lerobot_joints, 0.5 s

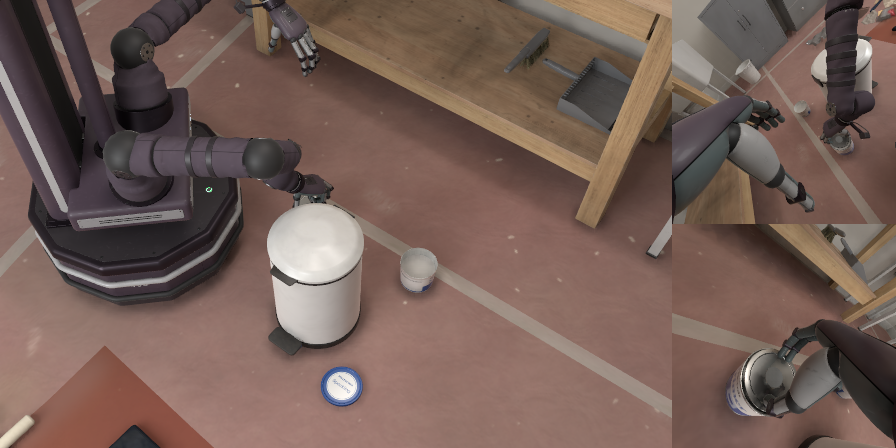R joints 18 66 27 114 31 -37 -77, 508 -55 136, 1 0 -100, 90 43 1, 61, tips 15 4 140, 24 80 140, 6 82 140, -9 32 69, -22 31 62. L joints 52 73 113 109 98 -86 -172, 480 102 573, 0 0 -100, -64 76 0, 114, tips 15 25 137, 21 -109 141, 4 -109 140, -13 -110 136, -28 -111 118. Torso joints 5. Camera 401 -1476 1931, 8 59 -80, 99 -13 0
{"right_j1.pos": 18.4, "right_j2.pos": 66.1, "right_j3.pos": 26.5, "right_j4.pos": 114.2, "right_j5.pos": 30.5, "right_j6.pos": -37.3, "right_j7.pos": -76.5, "right_grip.pos": 54, "right_thumb_x.pos": 15.0, "right_thumb_y.pos": 4.4, "right_thumb_z.pos": 139.5, "right_index_x.pos": 23.6, "right_index_y.pos": 80.0, "right_index_z.pos": 139.9, "right_middle_x.pos": 5.9, "right_middle_y.pos": 81.7, "right_middle_z.pos": 139.9, "right_ring_x.pos": -8.8, "right_ring_y.pos": 32.0, "right_ring_z.pos": 69.0, "right_little_x.pos": -22.4, "right_little_y.pos": 31.4, "right_little_z.pos": 61.6, "left_j1.pos": 52.4, "left_j2.pos": 73.4, "left_j3.pos": 113.1, "left_j4.pos": 109.1, "left_j5.pos": 97.9, "left_j6.pos": -86.1, "left_j7.pos": -172.4, "left_grip.pos": 100, "left_thumb_x.pos": 15.0, "left_thumb_y.pos": 24.6, "left_thumb_z.pos": 137.3, "left_index_x.pos": 21.3, "left_index_y.pos": -109.4, "left_index_z.pos": 140.5, "left_middle_x.pos": 3.8, "left_middle_y.pos": -109.4, "left_middle_z.pos": 140.5, "left_ring_x.pos": -12.5, "left_ring_y.pos": -110.1, "left_ring_z.pos": 135.9, "left_little_x.pos": -28.1, "left_little_y.pos": -111.1, "left_little_z.pos": 118.1, "t1.pos": 4.6}

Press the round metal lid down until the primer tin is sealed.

{"right_j1.pos": 19.0, "right_j2.pos": 68.0, "right_j3.pos": 26.2, "right_j4.pos": 113.2, "right_j5.pos": 28.9, "right_j6.pos": -37.8, "right_j7.pos": -76.2, "right_grip.pos": 66, "right_thumb_x.pos": 14.8, "right_thumb_y.pos": -3.1, "right_thumb_z.pos": 139.3, "right_index_x.pos": 24.2, "right_index_y.pos": 88.8, "right_index_z.pos": 141.3, "right_middle_x.pos": 6.9, "right_middle_y.pos": 85.0, "right_middle_z.pos": 140.8, "right_ring_x.pos": -8.8, "right_ring_y.pos": 32.2, "right_ring_z.pos": 69.0, "right_little_x.pos": -22.5, "right_little_y.pos": 31.2, "right_little_z.pos": 62.4, "left_j1.pos": 52.3, "left_j2.pos": 73.3, "left_j3.pos": 113.0, "left_j4.pos": 108.9, "left_j5.pos": 97.9, "left_j6.pos": -86.1, "left_j7.pos": -172.5, "left_grip.pos": 100, "left_thumb_x.pos": 15.1, "left_thumb_y.pos": 24.4, "left_thumb_z.pos": 137.4, "left_index_x.pos": 21.0, "left_index_y.pos": -109.2, "left_index_z.pos": 140.6, "left_middle_x.pos": 4.1, "left_middle_y.pos": -110.2, "left_middle_z.pos": 140.2, "left_ring_x.pos": -12.5, "left_ring_y.pos": -110.0, "left_ring_z.pos": 135.9, "left_little_x.pos": -28.1, "left_little_y.pos": -111.1, "left_little_z.pos": 118.1, "t1.pos": 3.7}
